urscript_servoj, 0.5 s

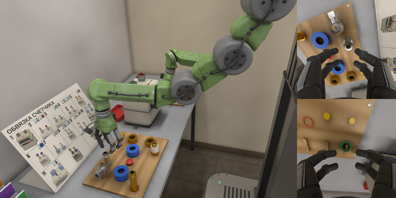R joints 13 -5 33 65 154 99 36, 524 -277 755, 19 4 -98, -19 98 0, 42, tips 18 -29 130, 18 29 131, -18 29 131, -18 -29 131. L joints 13 26 14 55 142 116 -71, 584 314 800, 0 0 -100, 94 -34 0, 40, tips 18 28 146, 18 -28 147, -18 -28 146, -18 28 146. Torso joints 737. Base. Camera 147 891 1370, 35 -81 -46, -93 -36 -7
servoj([0.2222, -0.0857, 0.5757, 1.1263, 2.6932, 1.7215, 0.6222]) # right
rq_move(170) # right
set_thumb([0.018, -0.029, 0.130]) # right
set_index([0.018, 0.029, 0.131]) # right
set_middle([-0.018, 0.029, 0.131]) # right
set_ring([-0.018, -0.029, 0.131]) # right
servoj([0.2273, 0.4485, 0.2440, 0.9540, 2.4699, 2.0167, -1.2447]) # left
rq_move(174) # left
set_thumb([0.018, 0.028, 0.146]) # left
set_index([0.018, -0.028, 0.147]) # left
set_middle([-0.018, -0.028, 0.146]) # left
set_ring([-0.018, 0.028, 0.146]) # left
set_torso([0.737])
set_base([0.000, 0.000, 0.0000])

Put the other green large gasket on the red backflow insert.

servoj([0.2143, -0.0285, 0.4929, 1.0649, 2.7381, 1.5967, 0.7232]) # right
set_ring([-0.018, -0.029, 0.130]) # right
servoj([0.2274, 0.4476, 0.2445, 0.9549, 2.4697, 2.0173, -1.2452]) # left
set_thumb([0.018, 0.028, 0.147]) # left
set_base([0.000, 0.000, -0.0001])
